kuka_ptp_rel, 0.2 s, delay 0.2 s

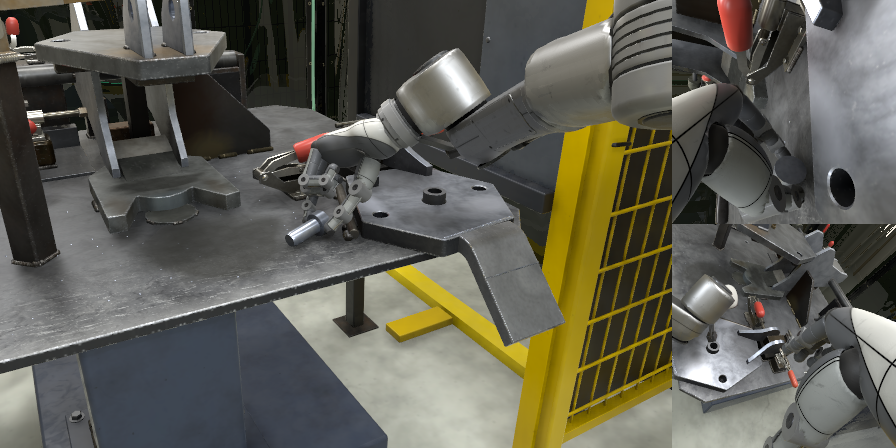R joints 10 117 8 125 -82 60 -136, 449 -339 327, 0 0 -100, 100 0 0, 104, tips 9 -10 133, 25 112 135, 7 113 135, -11 113 131. L joints 82 -4 -99 48 38 -65 52, 773 -137 21, 29 53 -79, -88 48 -1, 15, tips 15 -27 134, 16 -69 135, 7 -47 73, -11 -44 65. Torso joints 630. Camera 557 543 341, 25 -87 -42, -96 -27 0

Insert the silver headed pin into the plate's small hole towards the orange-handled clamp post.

R: PTP_REL {A1 0.12, A2 -0.13, A3 -0.06, A4 0.09, A5 -0.12, A6 0.10, A7 0.08}
L: PTP_REL {A1 1.48, A2 0.81, A3 0.91, A4 1.87, A5 1.06, A6 -1.96, A7 -0.05}
L: GRIP(0.0)
L: SET_middle({middle_x 0.1, middle_y -0.6, middle_z -1.9})
L: SET_ring({ring_x 0.0, ring_y -0.5, ring_z -1.0})
